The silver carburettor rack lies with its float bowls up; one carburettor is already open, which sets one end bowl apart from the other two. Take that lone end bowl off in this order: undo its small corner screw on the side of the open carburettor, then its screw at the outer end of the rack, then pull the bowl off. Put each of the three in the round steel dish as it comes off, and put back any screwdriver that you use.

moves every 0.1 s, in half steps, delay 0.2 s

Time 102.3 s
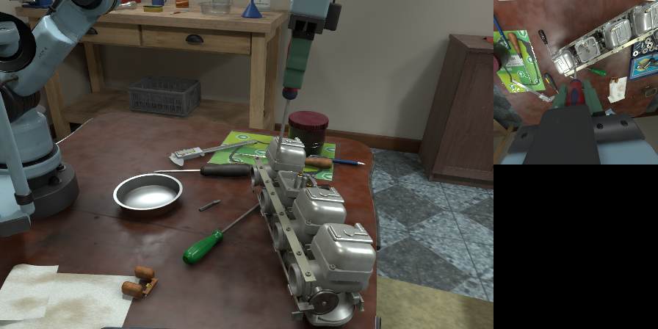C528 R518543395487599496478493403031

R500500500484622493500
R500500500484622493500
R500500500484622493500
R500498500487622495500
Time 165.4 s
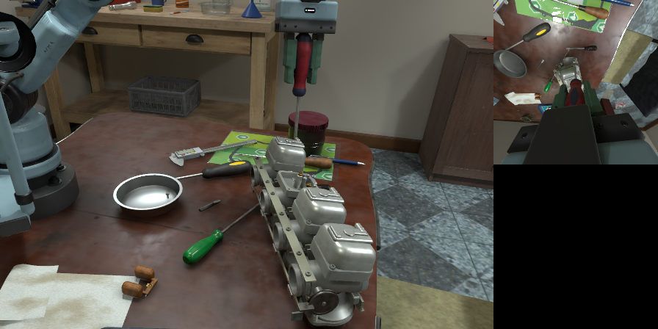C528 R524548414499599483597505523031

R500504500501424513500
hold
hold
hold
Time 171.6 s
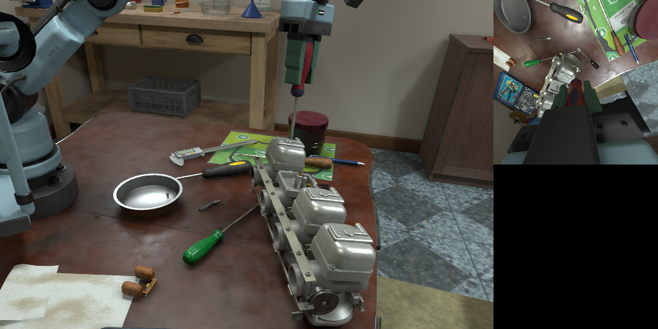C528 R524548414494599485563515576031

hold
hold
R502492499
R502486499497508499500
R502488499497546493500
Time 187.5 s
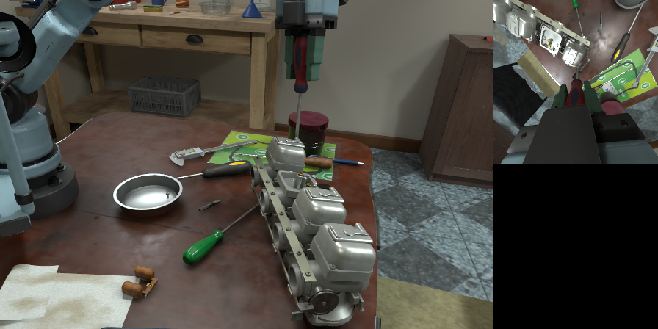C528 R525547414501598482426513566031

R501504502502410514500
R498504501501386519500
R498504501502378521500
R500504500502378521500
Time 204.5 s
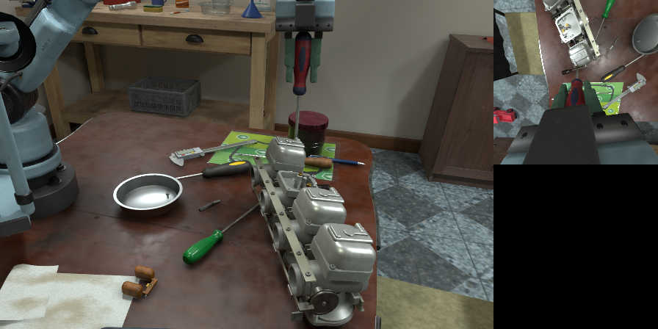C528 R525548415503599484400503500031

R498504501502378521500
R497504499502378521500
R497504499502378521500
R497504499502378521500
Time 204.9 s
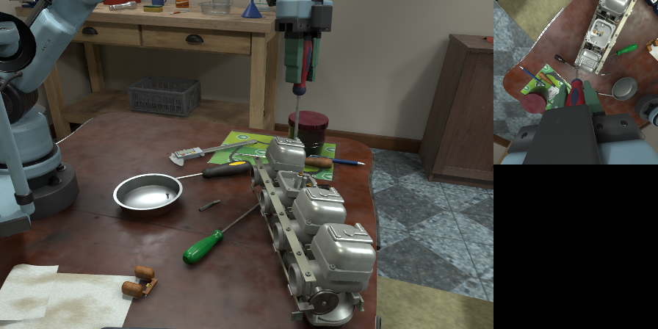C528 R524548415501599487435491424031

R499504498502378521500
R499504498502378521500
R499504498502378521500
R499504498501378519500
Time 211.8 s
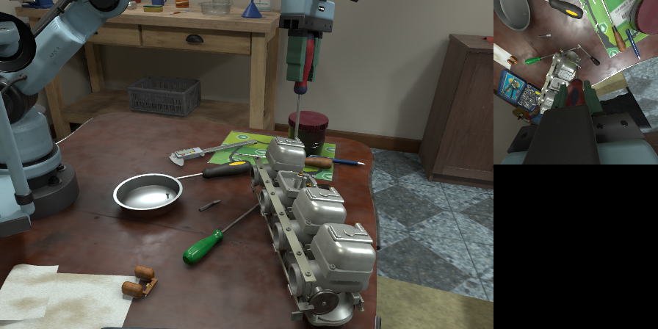C528 R524547414496598481565517574031

R499500503497616482500
R499500503498620479500
R499500503498620479500
R498500501499620481500
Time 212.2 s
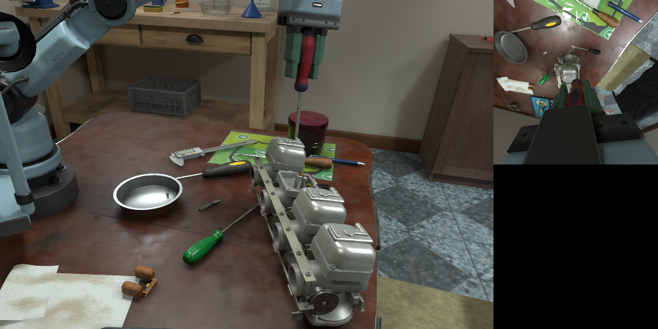C528 R524546414495598483597509522031

R499500503499620481500
R501500502499620481500
R501498502499620481500
R501498502499622481500
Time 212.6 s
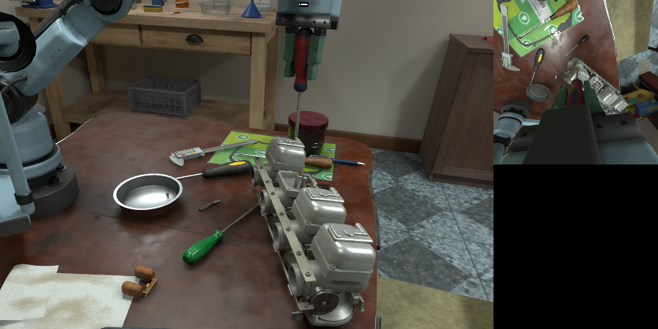C528 R524546415496599486581495441031

R501500502497622482500
R503500501496622480500
R503500501498620479500
R503500501498620479500
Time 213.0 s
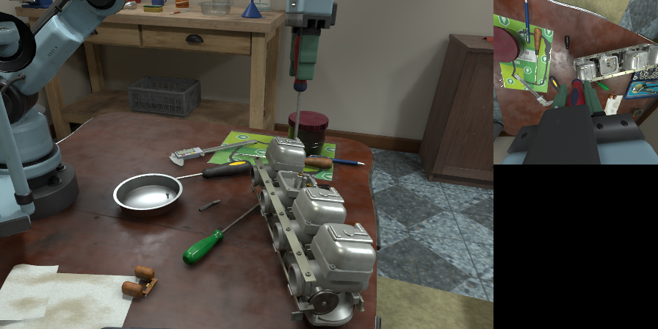C528 R524546415498599488507488401031

R503498501499620481500
R503498501499620481500
R502500499498620479500
R501500497498620479500
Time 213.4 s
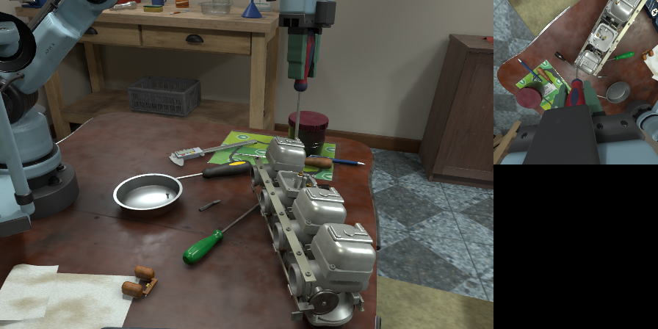C528 R525546415501599487429491430031

R501498497499622481500
R501498497499622481500
R499500498497620482500
R499500498497612482500
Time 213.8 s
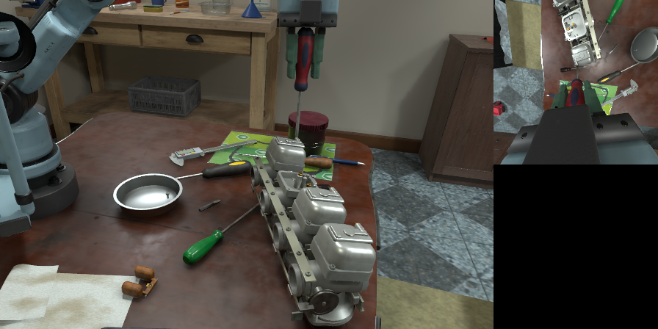C528 R525546415502599484400503508031

R499498498499574487500
R500498500500530494500
R500500500
hold
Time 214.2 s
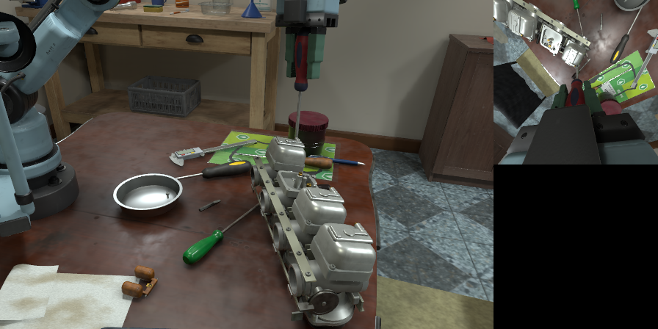C528 R525546414501598482426513566031

hold
R499506498500502500500
R497514499501494502500
R497512499501454508500
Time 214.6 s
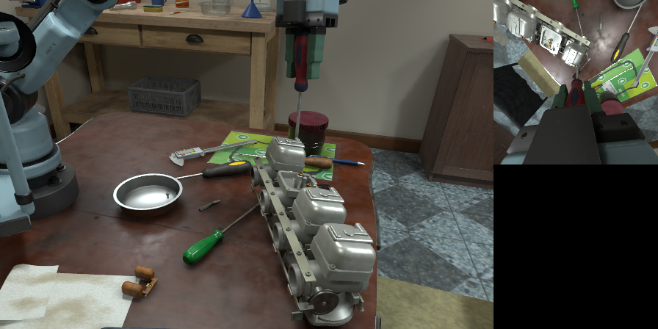C528 R525546414501598482427513567031

R498504501502410514500
R501504502501384519500
R501504502502378521500
R500504500502378521500
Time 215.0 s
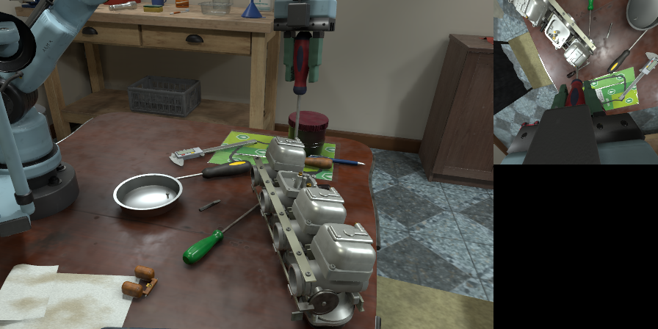C528 R525547414502599483406508532031

R498504501502378521500
R498504501502378521500
R498504501502378521500
R498504501502378521500
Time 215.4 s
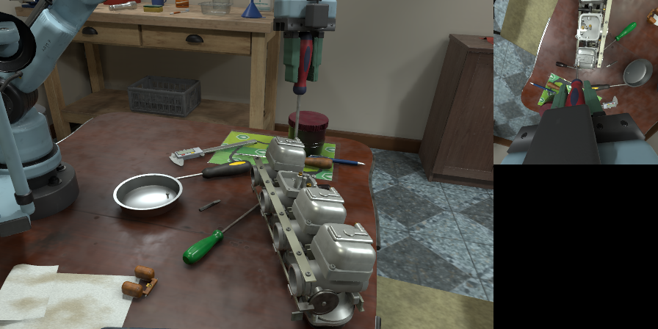C528 R525548415502599486414494449031

R498504501502378521500
R497502499502378521500
R497502499502376521500
R497502499502376521500
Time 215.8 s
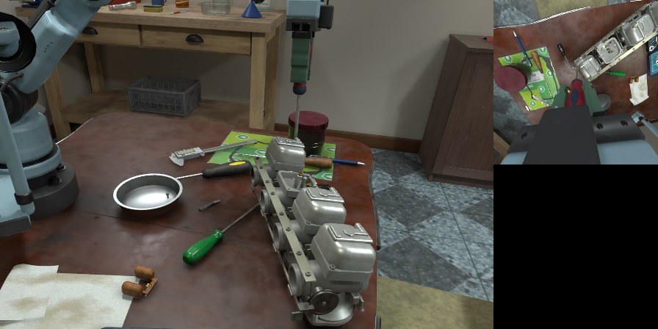C528 R524548415499599487483487402031

R499502498502378521500
R499502498502378521500
R499502498502378521500
R499502498502378521500
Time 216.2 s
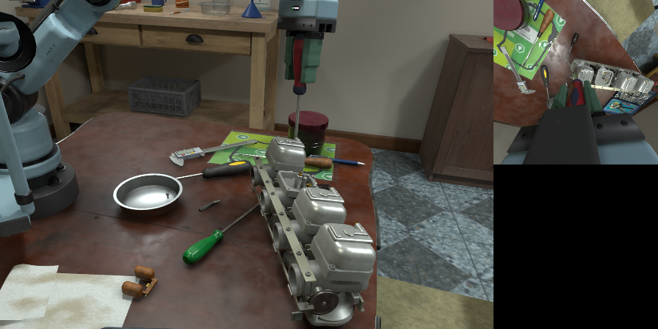C528 R524547414496599487565492424031

R499502498502378521500
R499502498502378521500
R501502497502376521500
R502502499502378521500
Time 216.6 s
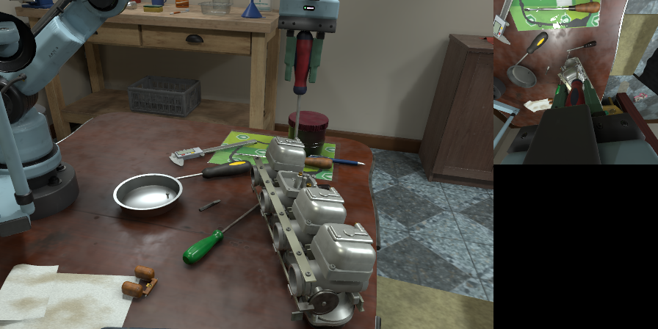C528 R524547414495599484600505499031

R502502499501386519500
R502494499501424513500
R502488499502476504500
R500490500500542494500
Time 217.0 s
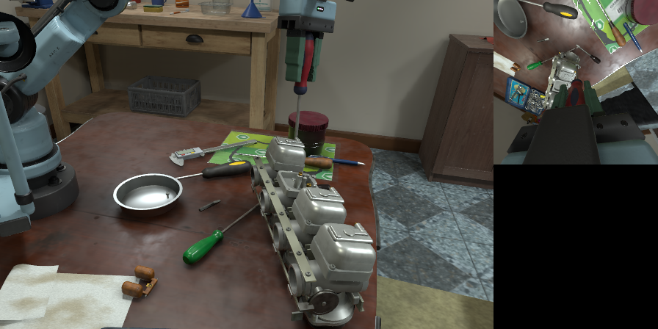C528 R524547414496598481568516571031

R501496502498590486500
R499500503499616481500
R498500501499620481500
R498500501499620481500
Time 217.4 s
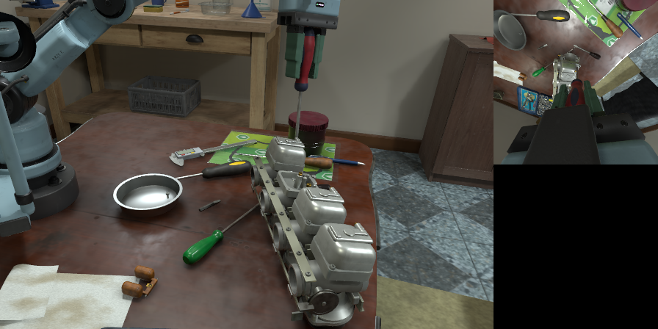C528 R524546414495598483590512543031

R499500503497620482500
R502500504497620482500
R502500504499620481500
R501500502498622479500
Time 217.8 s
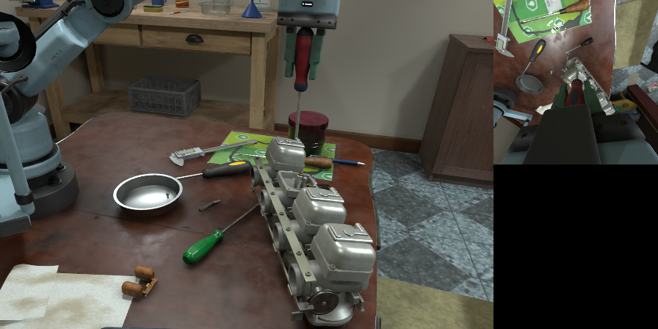C528 R524546414495599486592499460031

R501500502498620479500
R501498502499620481500
R503498501499620481500
R502500499499620481500
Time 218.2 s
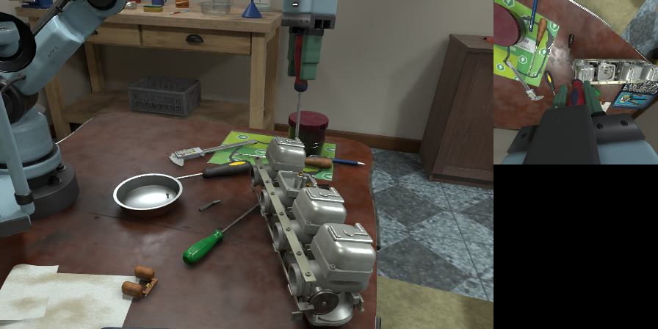C528 R524546415498599487529489405031

R502500499499620481500
R502500499499622481500
R503500501499620481500
R502498499496620480500
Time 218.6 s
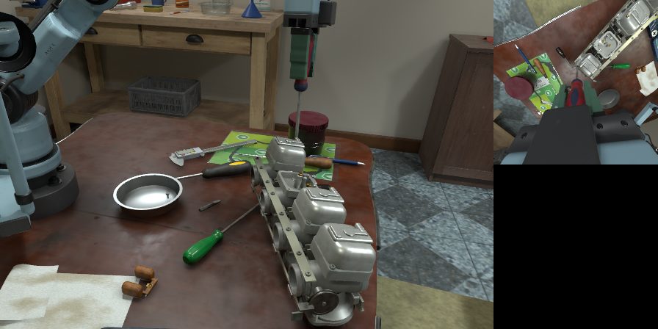C528 R525546415500599487446490417031

R502498499496622480500
R501498497498620479500
R501500497499620481500
R499500498499622481500
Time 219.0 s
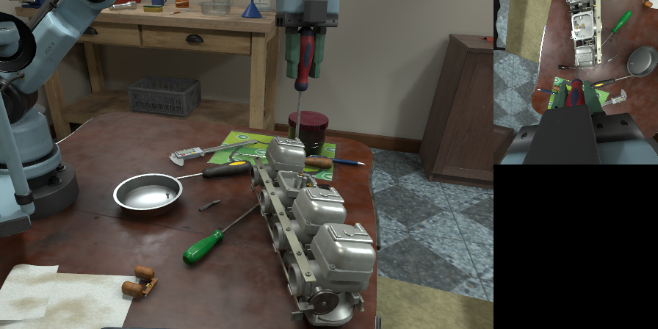C528 R525546415502599484401500486031

R499498498499612481500
R499498498499572487500
R500500500500530496500
R500500500
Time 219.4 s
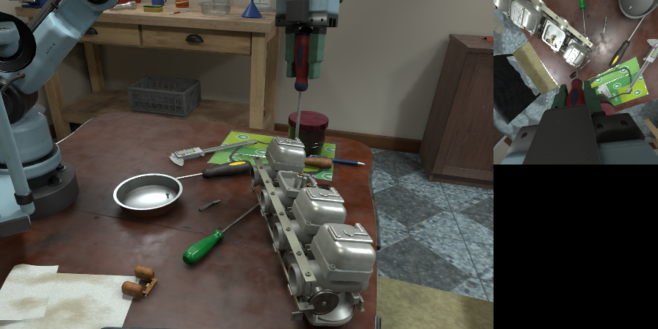C528 R525546414501598482422512562031

hold
hold
R499508498497500499500
R497514499498494501500
R496512502499454507500
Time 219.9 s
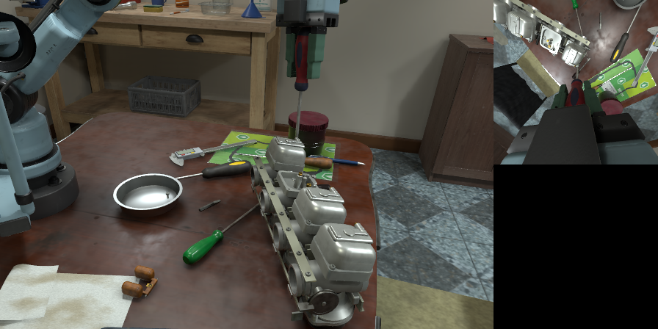C528 R525546414501598482426512566031

R498504501502410514500
R498504501502386521500
R498504501501380523500
R498504501500380522500
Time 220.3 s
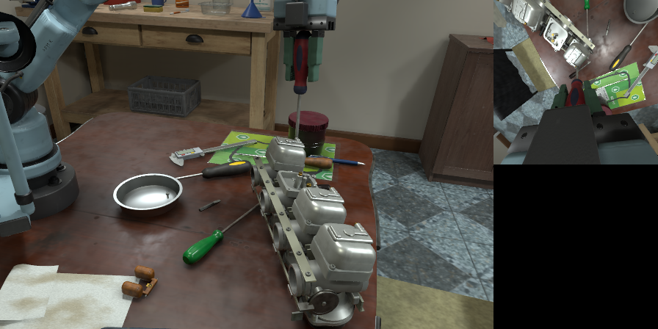C528 R525547414503598482409510541031

R498502501500378522500
R498502501501378523500
R497502499501378523500
R497502499502380521500
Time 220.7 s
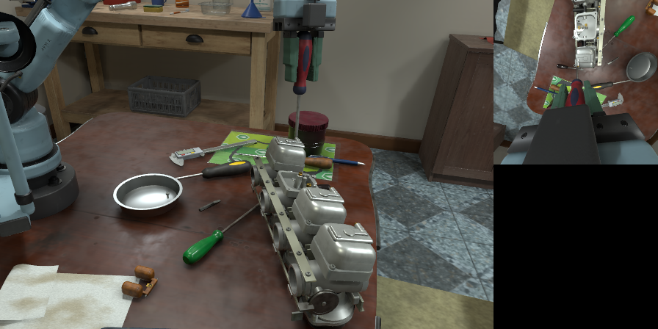C528 R525547415503599485409496458031

R497502499502380521500
R497502499500378522500
R497502499500378522500
R497502497500378522500
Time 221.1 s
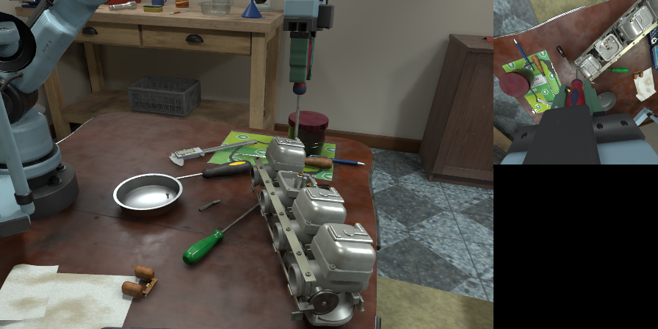C528 R524547415500599487473488404031

R497502497500378522500
R498502496500380522500
R499502498500380522500
R499502498500380522500
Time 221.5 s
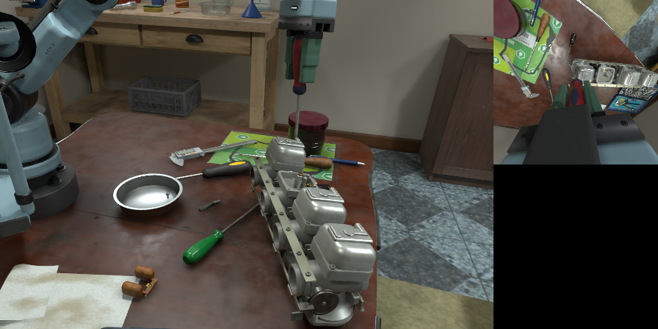C528 R524547414497599487557491418031

R499502498502380521500
R499502498502378521500
R499502498502378521500
R501502497500378522500
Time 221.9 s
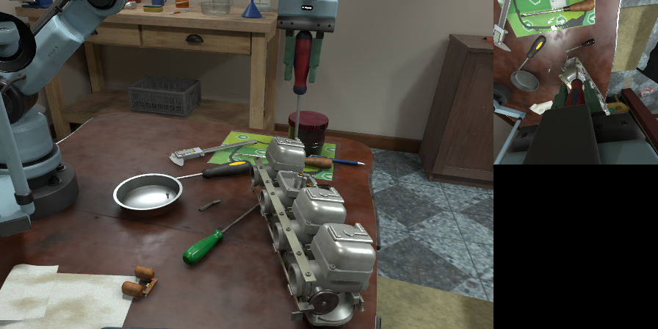C528 R524547414496599484599503489031

R502500499500386522500
R502494499499428513500
R502488499500478504500
R500490500500542494500
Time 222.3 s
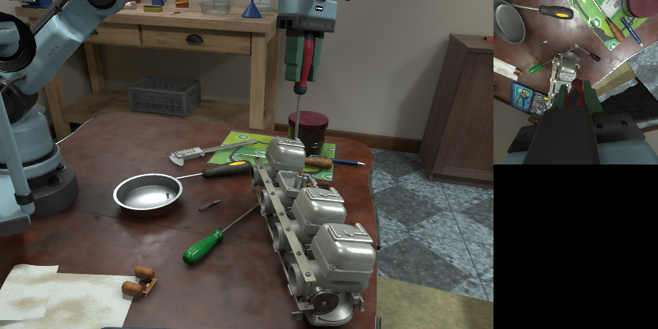C528 R524547414496598482573515567031

R499496503500590485500
R499500503499614481500
R500500500498620479500
R498500501498620479500
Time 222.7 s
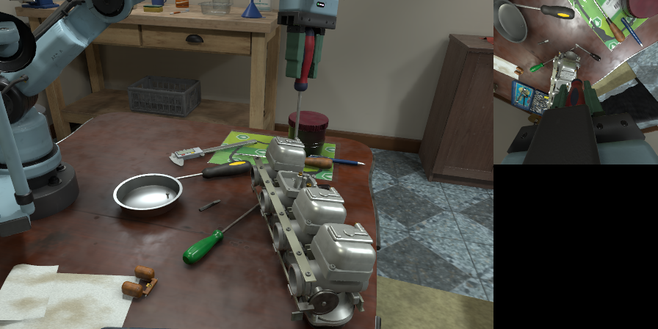C528 R524546414496598482584513552031

R499498503498620479500
R500498504499622481500
R501500502499620481500
R501500502498620479500
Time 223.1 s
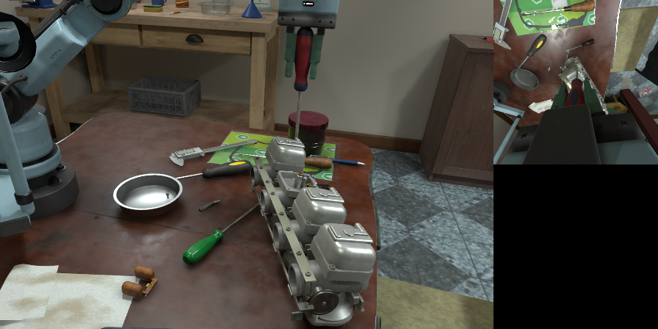C528 R524546414496599484595499470031

R501500502498620479500
R501500502498620479500
R503500501498620479500
R503500501498620479500
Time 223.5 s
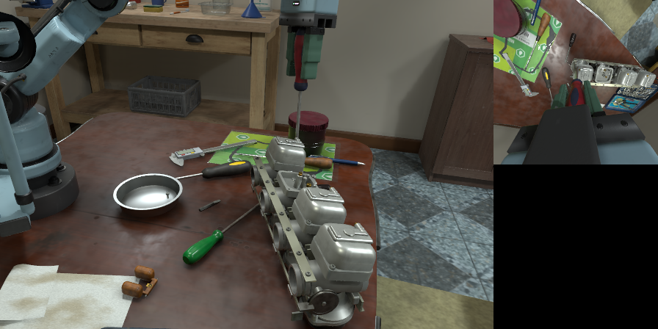C528 R524546415497599486539489409031

R503498501501620480500
R502498499500620478500
R501500497498620479500
R502500499498620479500
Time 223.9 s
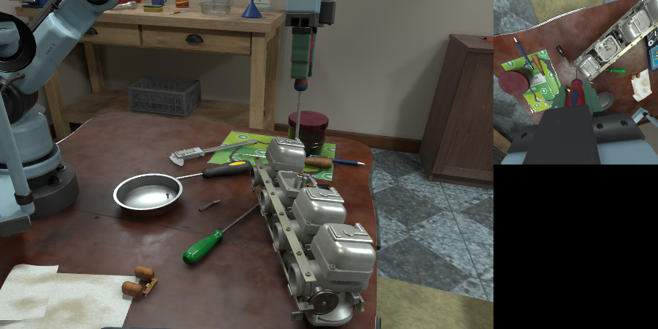C528 R525546415500599487455488411031

R502498499499620481500
R501498497499620481500
R501500497498622479500
R501500497498620479500
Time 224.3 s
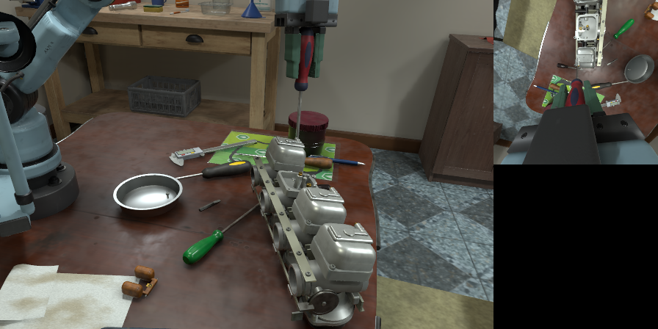C528 R525546415502599484403498475031

R499498498499612481500
R499498498499574487500
R500500500
hold
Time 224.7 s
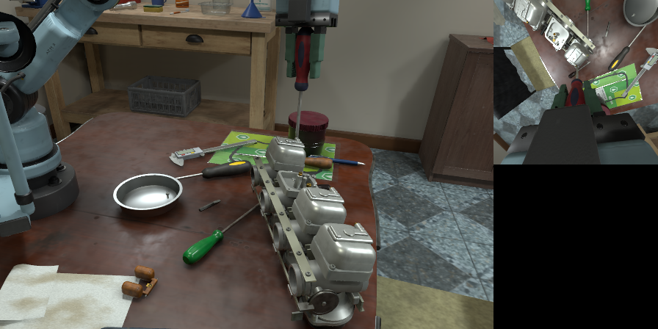C528 R525546414501598482417511555031

R500500500500500500500
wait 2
R498506501
R496514502502494499500
R497512503503454507500
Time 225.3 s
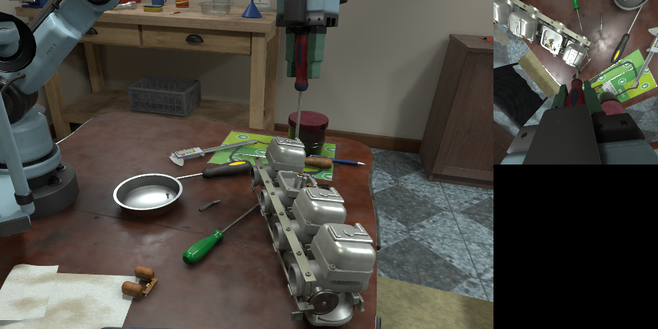C528 R525546414501598481426513566031

R499504503502410514500
R501502502501386519500
R499502503502380521500
R498502501502378521500
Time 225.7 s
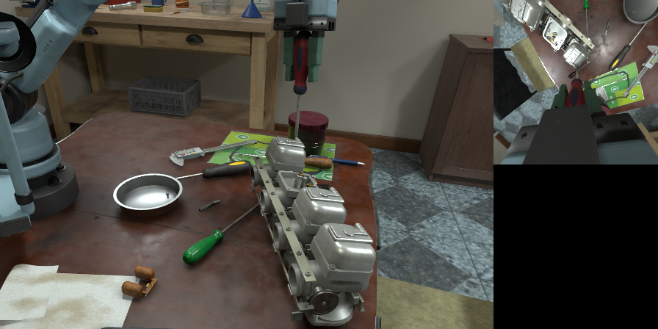C528 R525547414502598483409509540031

R498502501502378521500
R498502501502380521500
R498502501502380521500
R498502501502380521500
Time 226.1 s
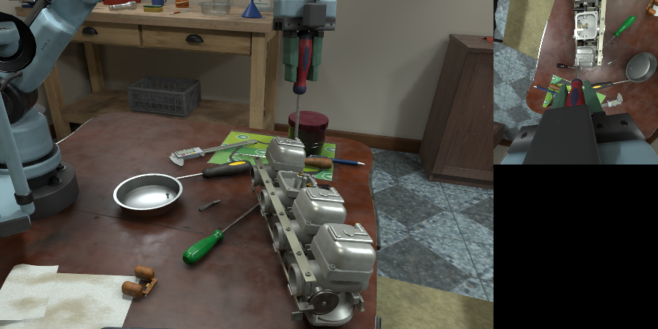C528 R524547415502599486410496457031

R497502499502380521500
R497502499502380521500
R497502499502378521500
R497502499502378521500
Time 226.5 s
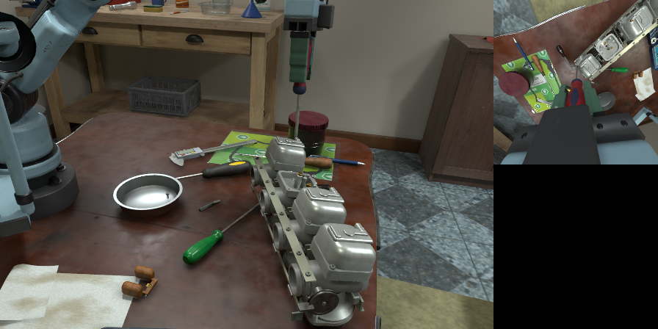C528 R524547415500599487473488404031

R499502498501380519500
R499502498501380519500
R499502498501380519500
R499502498500378522500
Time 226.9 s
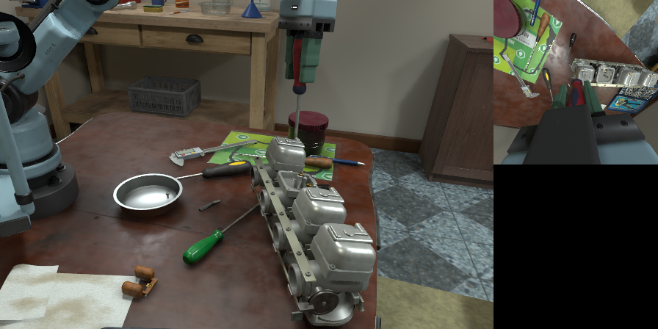C528 R524547414497599487557491418031

R502502499500378522500
R501502497502378521500
R501502497502380521500
R502502499501380519500
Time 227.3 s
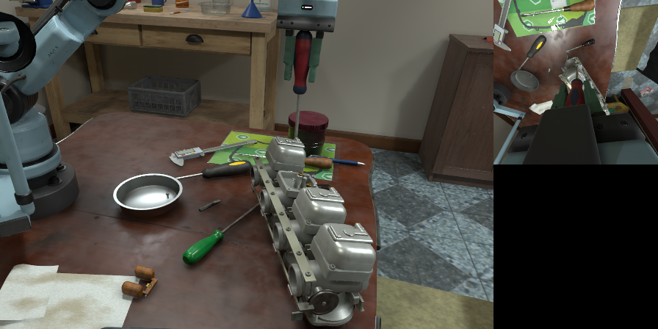C528 R524547414496599484599503490031

R502502499501388519500
R500502500501426513500
R500502500
hold
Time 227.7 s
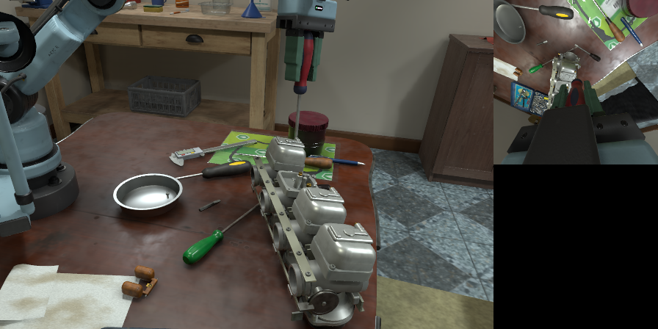C528 R524547414497598482573515567031

hold
R502494499
R502488499500508500500
R500490500500548494500
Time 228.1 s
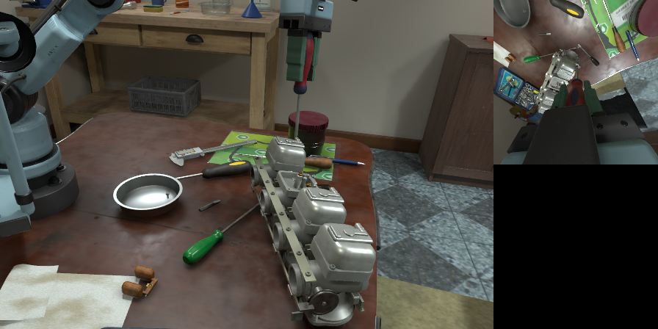C528 R524547414497598481563516576031

R498496501500592485500
R498498501499616481500
R498498501498618479500
R499500503499620481500
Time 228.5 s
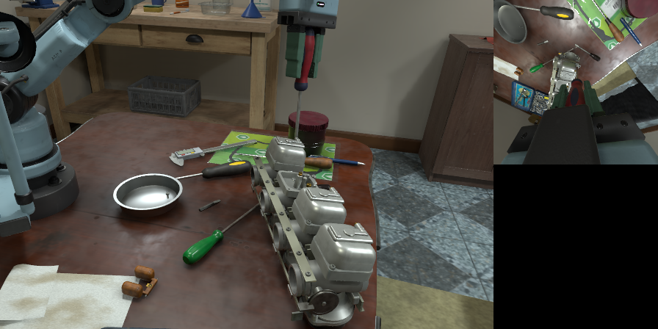C528 R524546414496598482585513551031

R501500502499620481500
R501500502499620481500
R499500503499620481500
R499500503499622481500
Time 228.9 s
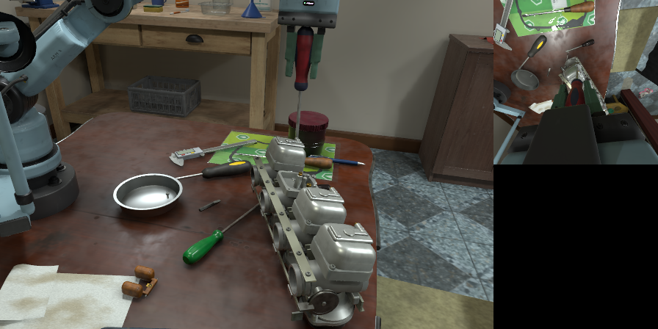C528 R524546414496599485595500470031

R501500502499622481500
R503500501499620481500
R503500501499620481500
R503500501499620481500
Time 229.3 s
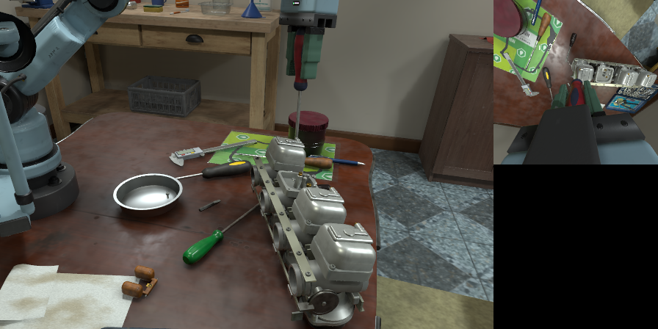C528 R524546415497599487539489409031

R501498502498620479500
R501498502498622479500
R503500501499620481500
R504500498499620481500
